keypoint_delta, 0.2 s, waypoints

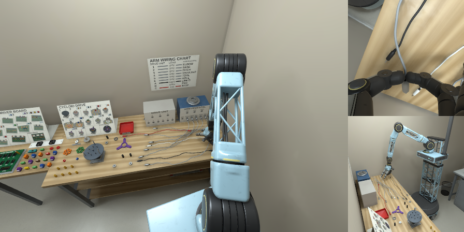R 293 1001 691, 10 99 9, -63 -1 78, 0, tips 0 -14 158, 30 117 163, 0 9 160, -30 117 163. Base. Camera 1075, 0 71 70, 100 0 0

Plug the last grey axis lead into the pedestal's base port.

R471499519499500510501501499t500503498i500500500m500496497r500500500 B500500500
